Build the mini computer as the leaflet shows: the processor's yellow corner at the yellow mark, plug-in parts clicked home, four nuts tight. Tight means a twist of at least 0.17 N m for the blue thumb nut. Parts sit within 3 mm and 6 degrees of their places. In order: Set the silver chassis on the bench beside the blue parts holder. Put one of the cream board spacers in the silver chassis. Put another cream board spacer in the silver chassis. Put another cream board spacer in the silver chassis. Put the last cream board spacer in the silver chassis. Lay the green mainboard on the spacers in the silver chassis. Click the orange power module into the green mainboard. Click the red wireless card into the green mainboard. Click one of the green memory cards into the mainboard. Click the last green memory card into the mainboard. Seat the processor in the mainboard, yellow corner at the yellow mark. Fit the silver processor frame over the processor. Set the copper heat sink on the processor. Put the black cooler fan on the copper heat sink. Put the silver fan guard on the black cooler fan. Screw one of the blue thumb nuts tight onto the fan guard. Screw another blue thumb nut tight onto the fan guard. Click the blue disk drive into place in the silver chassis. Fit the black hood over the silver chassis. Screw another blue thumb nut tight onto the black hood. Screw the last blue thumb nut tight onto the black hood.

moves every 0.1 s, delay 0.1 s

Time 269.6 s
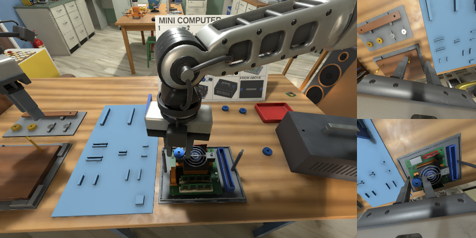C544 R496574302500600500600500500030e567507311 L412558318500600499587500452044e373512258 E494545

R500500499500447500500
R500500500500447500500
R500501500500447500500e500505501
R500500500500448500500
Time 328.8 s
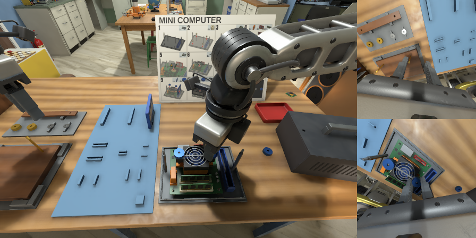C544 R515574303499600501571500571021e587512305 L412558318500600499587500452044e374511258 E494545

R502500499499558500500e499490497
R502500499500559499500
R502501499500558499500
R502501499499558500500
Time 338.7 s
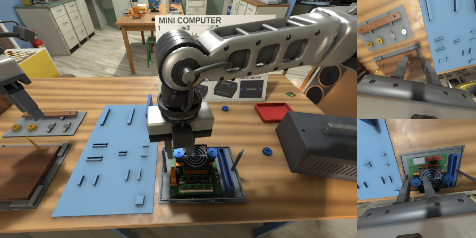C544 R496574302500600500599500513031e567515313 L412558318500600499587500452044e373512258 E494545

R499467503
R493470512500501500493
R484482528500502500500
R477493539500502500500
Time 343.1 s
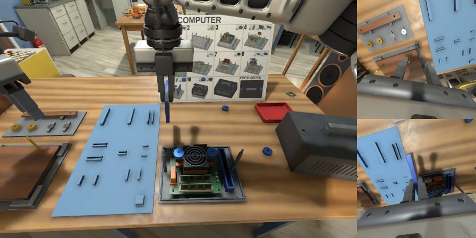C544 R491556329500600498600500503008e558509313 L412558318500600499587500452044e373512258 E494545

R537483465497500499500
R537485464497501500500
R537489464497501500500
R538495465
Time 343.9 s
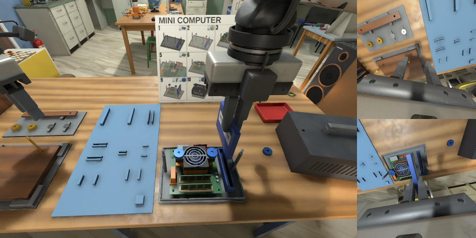C544 R521553300501600492600500503008e591509302 L412558318500600499587500452044e373512258 E494545

R509535491
R505530496
R502522499
R501515500
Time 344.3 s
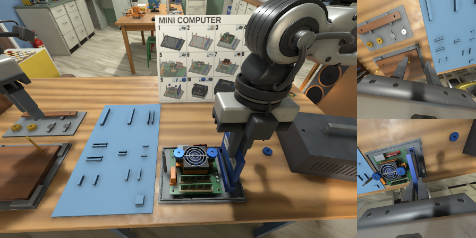C544 R525567297501600490600500503008e596517299 L412558318500600499587500452044e373512258 E494545

R500507500
R500502500
hold
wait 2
R500501500e500496499
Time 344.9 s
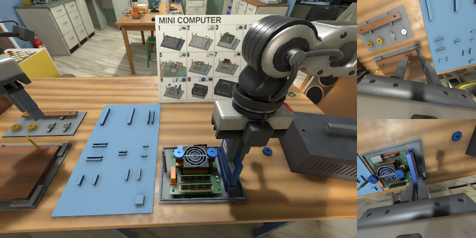C544 R525570297500600490600500503008e597519300 L412558318500600499587500452044e373512258 E494545

R500502500500501500500
R500503500
R500504500
R500504501
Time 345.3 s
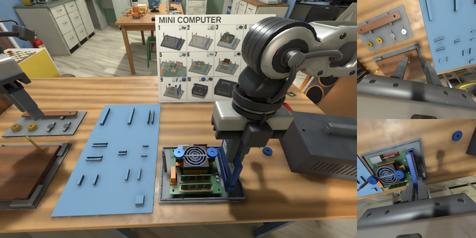C544 R525571297500600490600500502008e597518299 L412558318500600499587500452044e373511258 E494545

R500503502501500500500
R500502503
R500501503502500500500
R500502502504500500500
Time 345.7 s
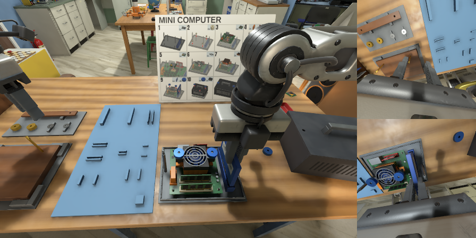C544 R525572298500600491600500502008e597519300 L412558318500600499587500452044e373511258 E494545

R500503499506500500500
R500504499506500500500
R500504499504500500500
R500503499
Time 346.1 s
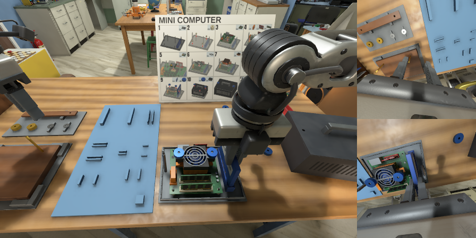C544 R525574297501600498600500502008e597519300 L412558318500600500587500452044e373511258 E494545

R500502500501500500500
hold
hold
R500503500
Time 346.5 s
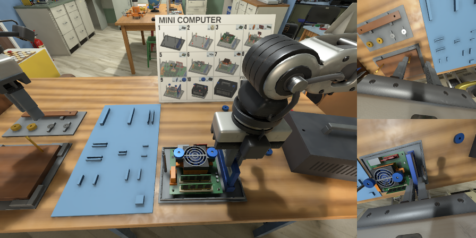C544 R525575297500600499600500502008e597519300 L412558318500600499587500452044e373511258 E494545

R500507499
R500509499
R500508499
R500507499
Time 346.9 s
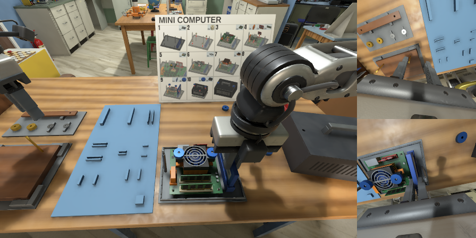C544 R525577297500600500600500502008e597520300 L412558318500600499587500452044e373511258 E494545

R500508500
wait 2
R500504500
R501500499
R501499499
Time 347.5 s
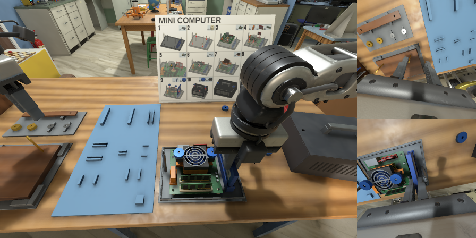C544 R525577297500600500600500502008e597520300 L412558318500600500587500452044e373512258 E494545

hold
hold
hold
hold
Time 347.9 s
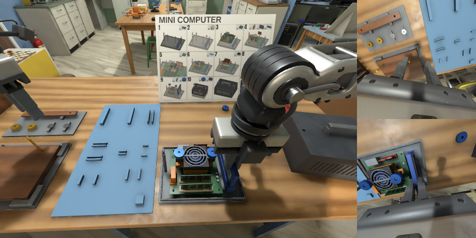C544 R525577296500600500600500502008e597520300 L412558318500600499587500452044e373511258 E494545

R500501500
R500502500500500500514
R500502500500500500505
hold
hold
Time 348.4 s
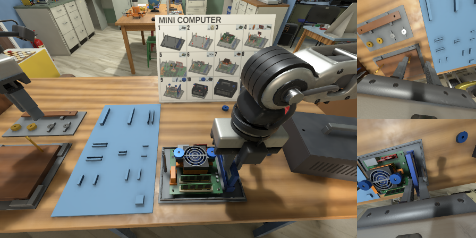C544 R525578297500600500600500502013e597521300 L412558318500600499587500452044e373511258 E494545

R500499500
R500491500
R500480500
R499469499
R497464500500495500522
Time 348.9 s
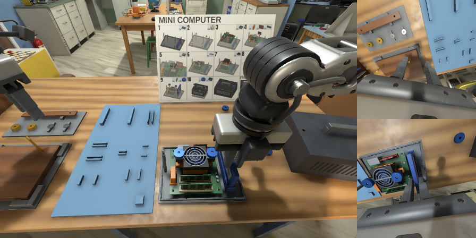C544 R525574296500600500600500502013e597519299 L412558318500600499587500452044e373511258 E494545

R490472502500479500500
R483485504500463500500e480493512
R479494505500455500500e477498515
R479497504500453500500e477502515
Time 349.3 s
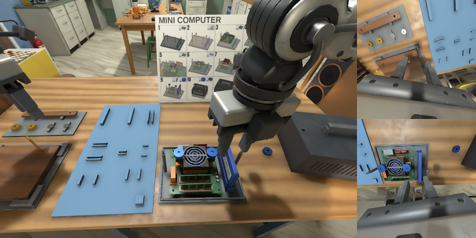C544 R521562297500600500595500530035e593514301 L412558318500600499587500452044e373511258 E494545

R479499504500453500500e478503514
R479500504500453500500
R480501504500453500500
R480502504500453500500
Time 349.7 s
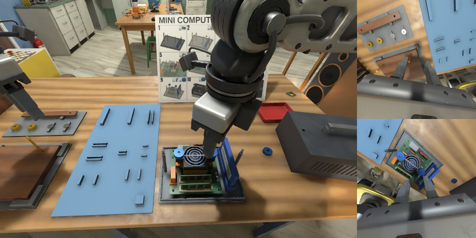C544 R512561299500600500554500584035e583515308 L412558318500600499587500452044e373511258 E494545

R480503505500453501500
R480504505500454501500
R481505504500456501500
R482507503500459500500
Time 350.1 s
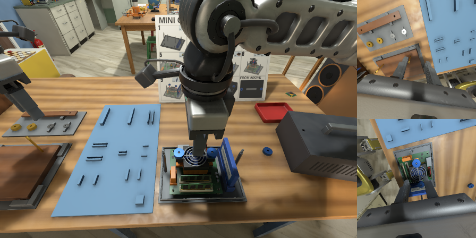C544 R504563301500600500488500599035e574519312 L412558318500600499587500452044e373511258 E494545

R485509503500464500500
R488512502500471500500e488505503
R492513502500482500500e494504502
R495512501500491501500e496506501
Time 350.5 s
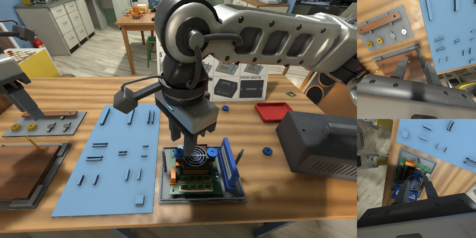C544 R497566302500600500439500579035e567522314 L412557318500600499587500452044e373511258 E494545

R498508500e500507501
R500503499500499500500e499502500
hold
R500500500
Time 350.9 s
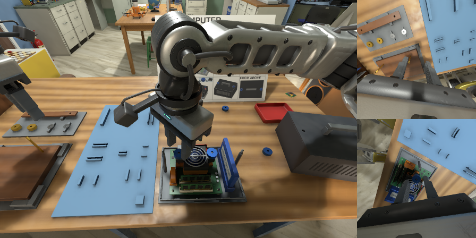C544 R496570302500600500433500574035e566524315 L412558318500600499587500452044e373511258 E494545

hold
hold
hold
R500504500
R501508500
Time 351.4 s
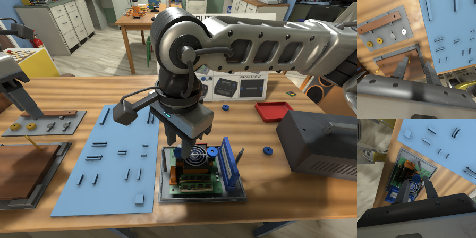C544 R496569302500600500433500574035e566523315 L412557318500600500587500452044e374511258 E494545

R501510500
R501510500
R501508500
R501505500
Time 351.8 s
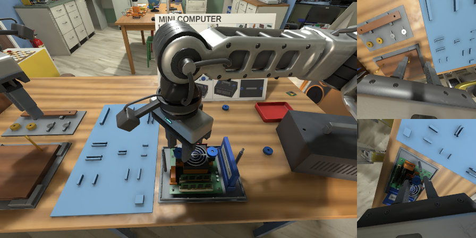C544 R496573302500600500433500574035e567525315 L412557318500600499587500452044e373511258 E494545

hold
hold
R500500501500500500464
hold
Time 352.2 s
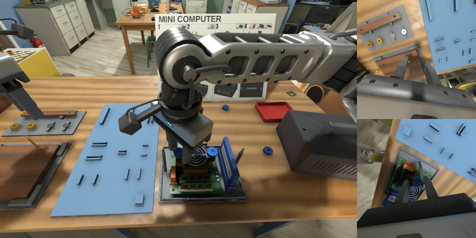C544 R496574302500600500433500574035e567526315 L412557318500600499587500452044e374511258 E494545

hold
hold
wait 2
R500500500500521500500
R500499500500542500500
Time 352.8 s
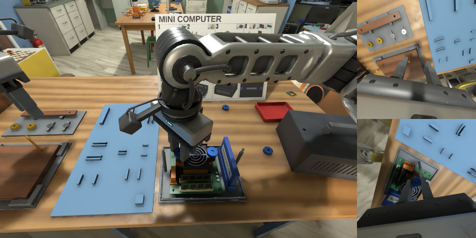C544 R496574302500600500435500576023e567526315 L412557318500600499587500452044e374511258 E494545

R499499500500551500500
R499500500500551500500
R500500500501552500500
R500500501501552500500
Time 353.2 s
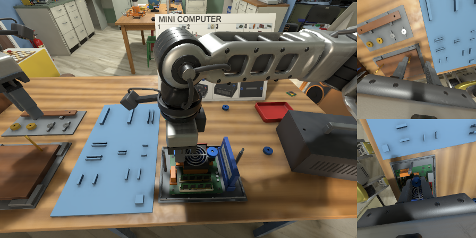C544 R496574302500600500501500600023e567525315 L412557318500600499587500452044e373511258 E494545

R500500500500552500500
R500500501500551500500
R500500500500551500500
R500500500500553500500
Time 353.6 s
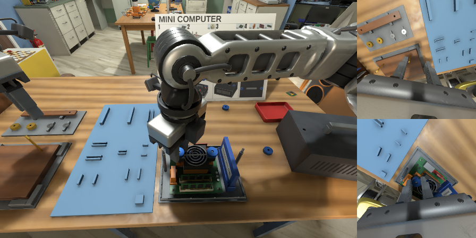C544 R496574302500600500568500573023e567524315 L412557318500600499587500452044e374511258 E494545

R500500500500553500500
R500500501500551500500
R500500500500551500500
R500500500500548500500e499491499
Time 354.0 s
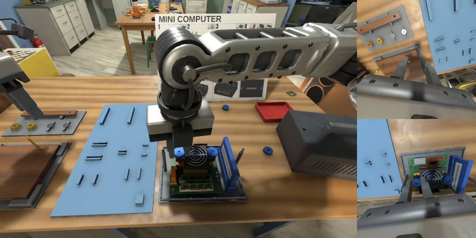C544 R496574302500600500600500506023e567522314 L412557318500600499587500452044e374511258 E494545

R500500500500531500500
hold
hold
R500500500500500500500
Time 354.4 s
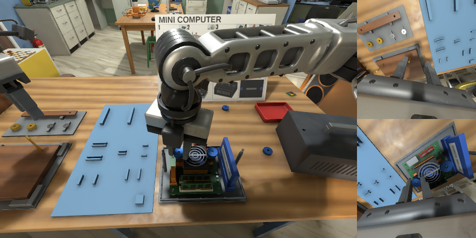C544 R496574302500600500595500470022e567520314 L412557318500600499587500452044e373511258 E494545

hold
R500500500500503500500
R500500500500518500500
R501500500500532500500
R500500500500525500500
